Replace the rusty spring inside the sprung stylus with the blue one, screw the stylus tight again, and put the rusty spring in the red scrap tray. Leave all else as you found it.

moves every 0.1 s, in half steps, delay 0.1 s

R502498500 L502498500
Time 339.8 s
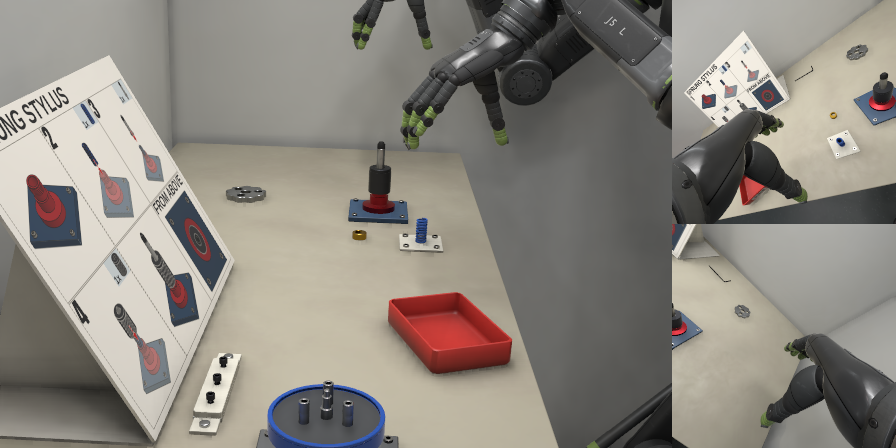C519 R525550637500600500401500489096t515488623i521606624m504606625r487607622l472604602e589565659 L539563520500600500599500512096t515512623i521394624m504394625r487393622l472396602e612551472

B501504500
B502514500
B505528500
B507541500
B509551501
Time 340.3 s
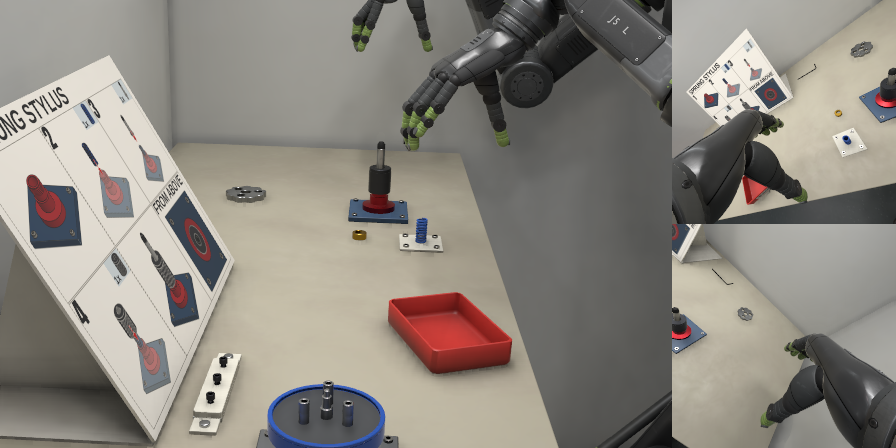C519 R525550631501600499401501489096t515488623i521606624m504606625r487607622l472604602e588565654 L538563514500600499599500512096t515512623i521394624m504394625r487393622l472396602e612551466

B509557501
B510558500
B509555500
B508549500
B506538500
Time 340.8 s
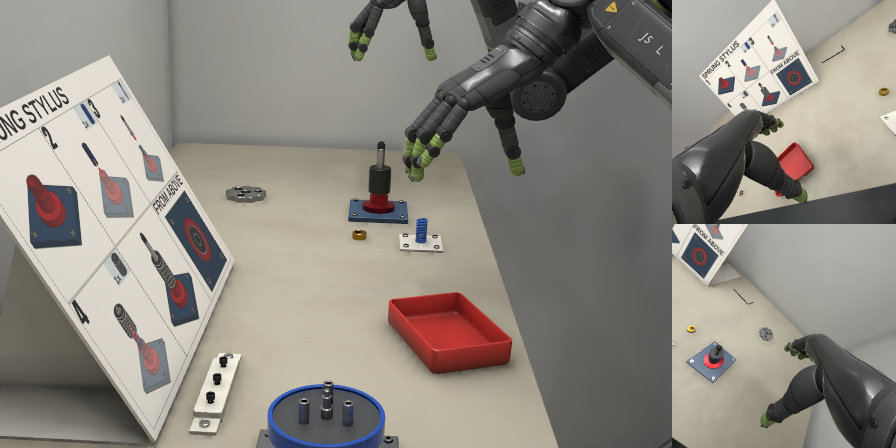C519 R523550599501600500401501488096t515488623i521606624m504606625r487607622l472604602e587565626 L537564483500600500599500512096t515512623i521394624m504394625r487393622l472396602e610551439

B504525500
B502511500
hold
hold
hold
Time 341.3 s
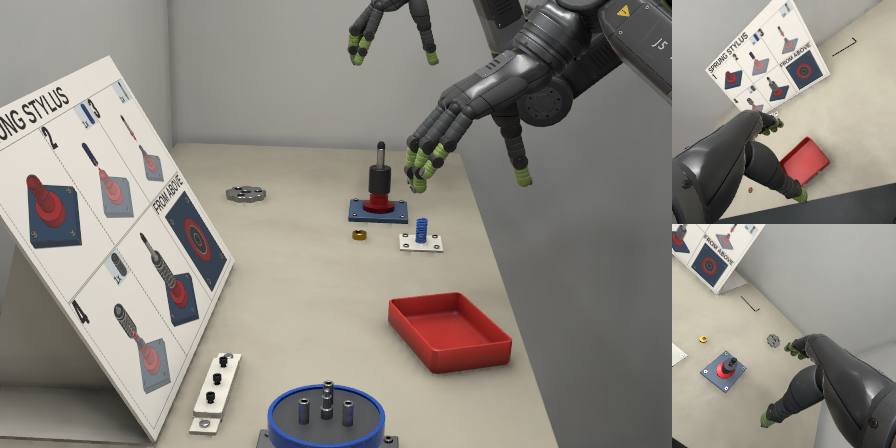C519 R523550591500600500401500489096t515488623i521606624m504606625r487607622l472604602e587565614 L537563474500600500599500512096t515512623i521394624m504394625r487393622l472396602e609551427

hold
hold
hold
hold
hold
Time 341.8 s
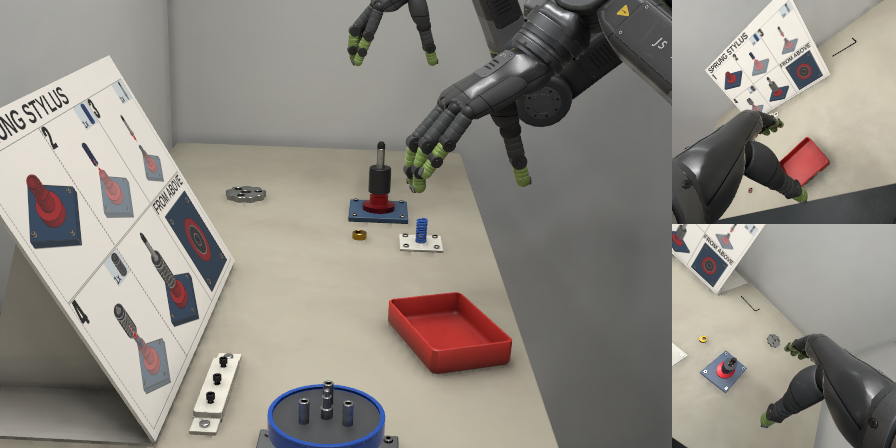C519 R523550591501600500401501489096t515488623i521606624m504606625r487607622l472604602e586565614 L537563474500600500599500512096t515512623i521394624m504394625r487393622l472396602e610551427

hold
Rr500499500
Ri501500500m501500500r500480501l501492504
Ri502500500m502500500r501448487l503463506
Rr502437457l507439486
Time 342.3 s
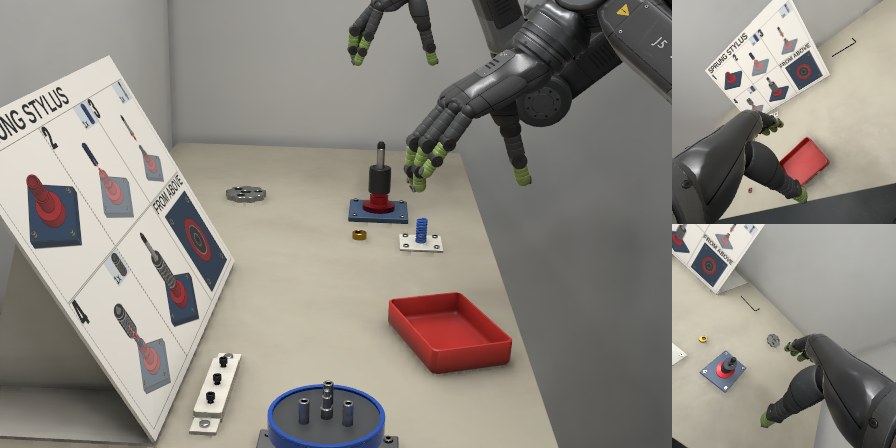C519 R523550592501600500401501489096t515488623i521606624m504606625r487602622l472603603e586565614 L537563475500600500599500512096t515512623i521394624m504394625r487393622l472396602e610551427

Ri502500500r502457447l507445457
Rr502485460l504473453
R502498500r501498486l501496471
Rr500500498l500500493
R502500498500502500500t500502501i500494501m500497500r500500497l500500497
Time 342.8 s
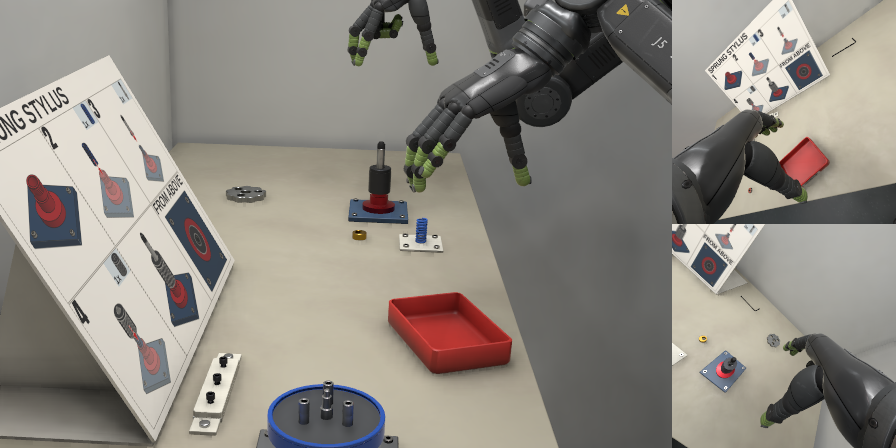C519 R523550592501600500401501489096t515488623i524605624m506606625r490540569l478539563e586565614 L537563475500600500599500512096t515512623i521394624m504394625r487393622l472396602e610551427

R500506492500516500500t500508501i500489501m500492500l500500498
R498514486500530502500t500511501i500486501m500488500
R497518480498540502500t500512501i500488500m500488500e502504496
R495518478500542500500t500512500i500489500m500488500e499490524
R495518480500542500500t500512500i500496500m500489500e490470550
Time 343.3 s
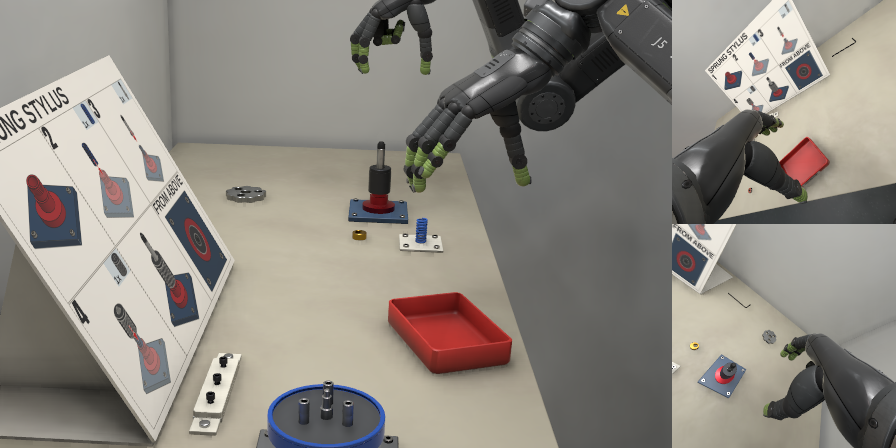C519 R522553589500600499400500508076t515500624i524589626m506593625r490540566l479539560e587566612 L537563475500600500599500512096t515512623i521394624m504394625r487393622l472396602e610551427

R495518480500542500500t500505500i500496500m500495500e484452565
R497520480498542500500i500500499m501499500e478436571
R497518480498544500500t500510500i500493500m500496500r500500499l500500499e470420569
R497520480498544500500t500501500i500499500m500498500l500501500e466410557
R499520480498542500500t500509499i500495500m500494499l500500499e463406543
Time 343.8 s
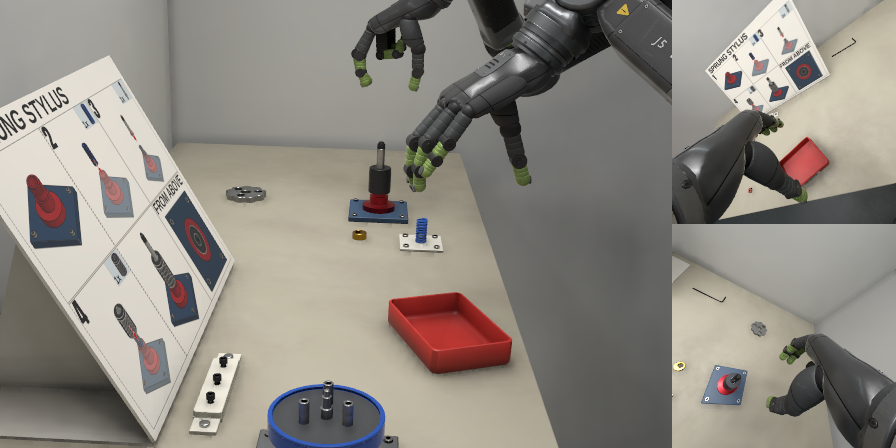C519 R521558584500600500409500541056t515512625i524582625m506584625r490540566l479539559e583554626 L537563475500600500599500512096t515512623i521394624m504394625r487393622l472396602e610551427

R499520480498542500500t500497500i500502500m501500500l500500501e459404525
R499520480500544500500m500501500e458408509
R497518480500544500500e458414493
R495518478500544500500m500501500e459422477
R495520478498542500500e463436469
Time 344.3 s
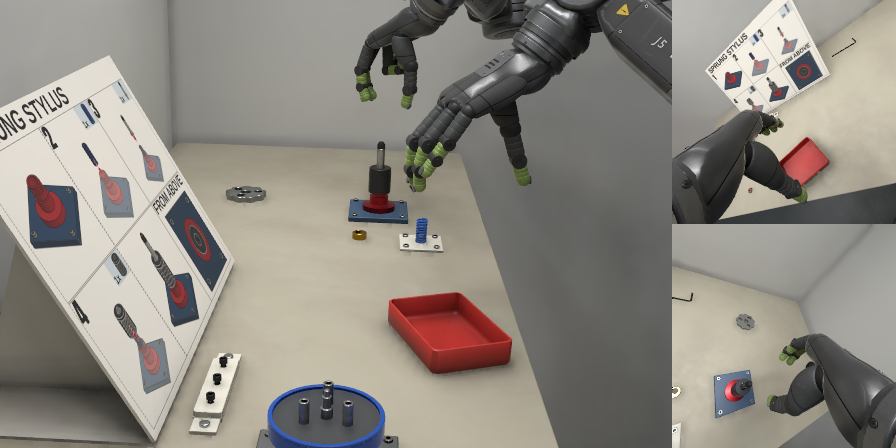C519 R520563579500600500429500570058t515510625i524583625m506584625r490540566l478539560e573533631 L537563475500600500599500512096t515512623i521394624m504394625r487393622l472396602e610551427

R495520478498542500500e467446463
R497520480498542500500e469452457
R497518480500542500500e472462451
R497518480500544500500e474466449
R497516480500540500500e478478449
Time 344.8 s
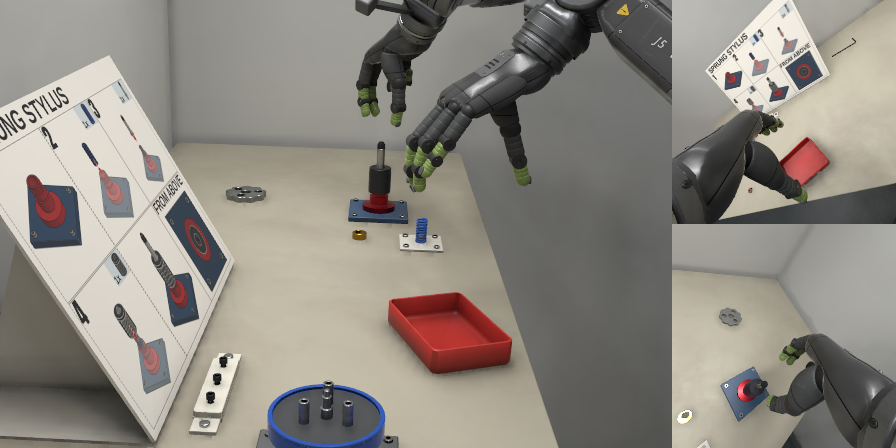C519 R518568574500600499457500590058t515510625i524583625m507584625r490540566l478539560e566520623 L537563475500600500599500512096t515512623i521394624m504394625r487393622l472396602e610551427

R498510486500528500500e487486468
R500504494
hold
hold
hold
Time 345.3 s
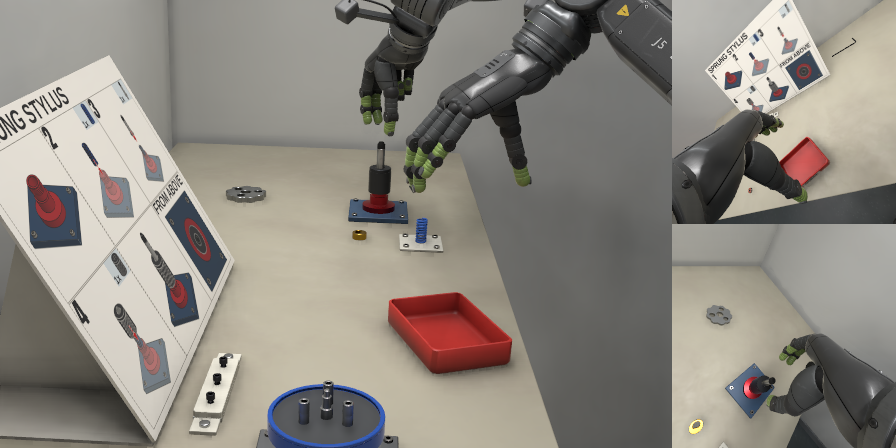C519 R518570572500600500472500596058t515510625i524583625m507584625r490540566l478539560e563517616 L537563475500600500599500512096t515512623i521394624m504394625r487393622l472396602e610551427

hold
hold
R504496502
hold
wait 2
R502518500t500503500i500497500m500497500e498496496
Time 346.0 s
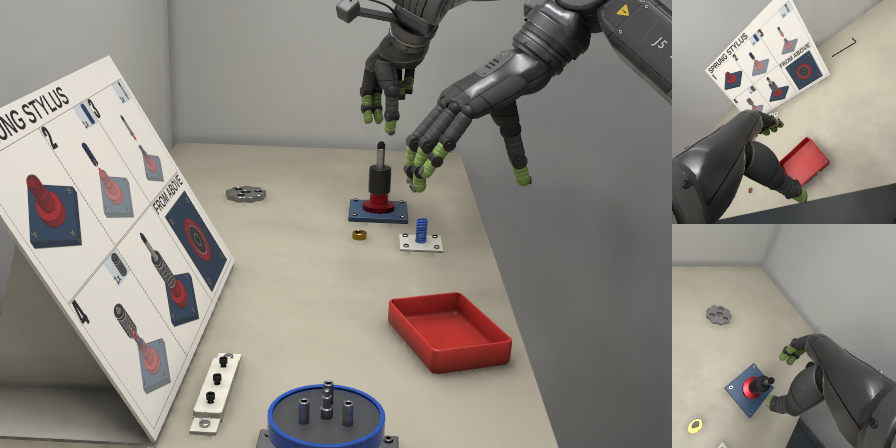C519 R518570572500600499472500596058t515510625i524583625m507584625r490540566l478539560e563517616 L537563475500600500599500512096t515512623i521394624m504394625r487393622l472396602e610551427

R502540500t500505500i500495500m500495500e498494496
R504556502i500495500e498498494
R504556502t500504500m500496500e498500494
R504554504t500510498i499495499m500495499l501500499e500506496
R502552504t500501500i500499500m500499500l501500500
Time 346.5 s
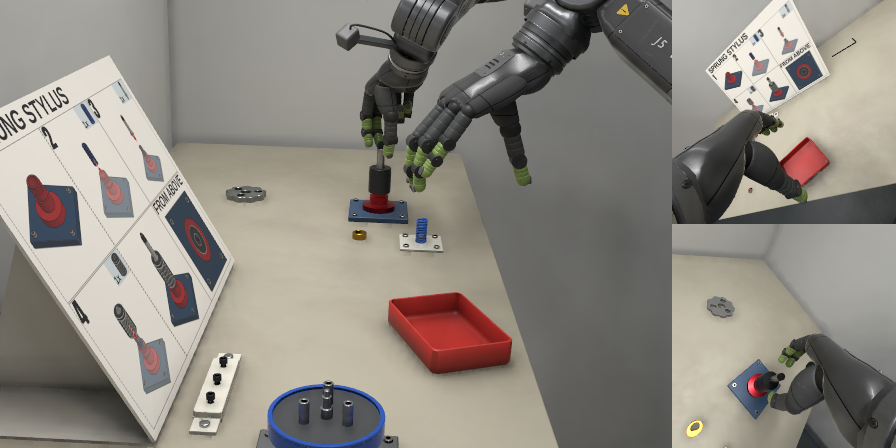C519 R518580572500600500472500596047t515515625i524578625m507578625r490540566l478539560e562516615 L537563475500600500599500512096t515512623i521394624m504394625r487393622l472396602e610551427

R502542502
R504534500r500500501
R504526500
R504524500
R502516500
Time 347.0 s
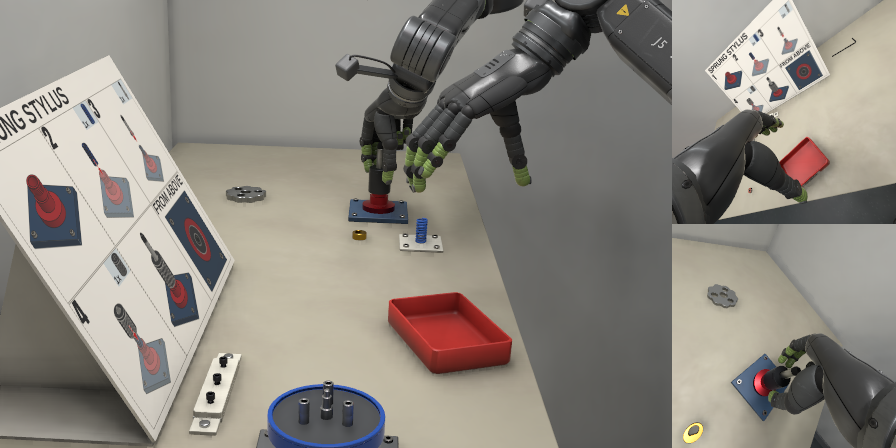C519 R518590572500600500472500596046t515516625i524577625m507577625r490540566l479539560e563520614 L537563475500600500599500512096t515512623i521394624m504394625r487393622l472396602e610551427

hold
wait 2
Rt500504500i500497500m500497500
Rt500506500i500495500m500495500
R500498502t500506500i500495500
Rt500505500i500495500m500495500
